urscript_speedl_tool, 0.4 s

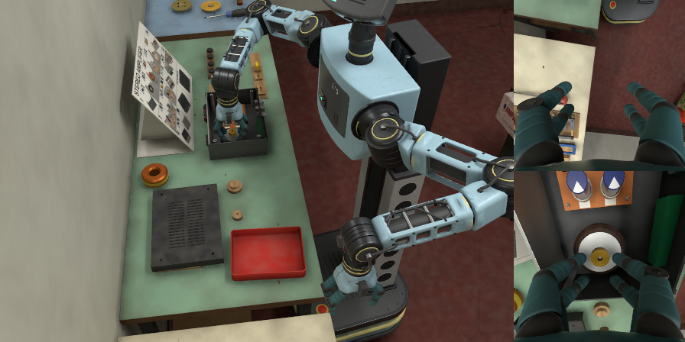R -127 1139 1240, 0 100 0, 100 0 2, 34, tips 19 -25 131, 19 25 131, -19 24 130, -19 -24 131. L 167 1029 572, 0 100 0, 97 0 24, 76, tips 19 46 131, 19 -46 131, -19 -46 131, -19 46 132. Base. Camera 2030, -3 73 68, 100 4 0

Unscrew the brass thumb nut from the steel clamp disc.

speedl(in_tool([0.016, -0.035, 0.000, 0.01, 0.00, 2.19]), a=5) # right
rq_move(178) # right
set_thumb([0.000, 0.000, 0.000]) # right
set_index([0.000, 0.000, 0.000]) # right
set_middle([0.000, 0.000, 0.000]) # right
set_ring([0.000, -0.003, -0.001]) # right
speedl(in_tool([0.000, 0.000, 0.000, 0.00, 0.00, 0.00]), a=5) # left
rq_move(83) # left
set_thumb([0.000, 0.000, 0.000]) # left
set_index([0.000, 0.000, 0.000]) # left
set_middle([0.000, 0.000, 0.000]) # left
set_ring([0.000, 0.000, 0.000]) # left
set_base([0.000, 0.000, 0.000])
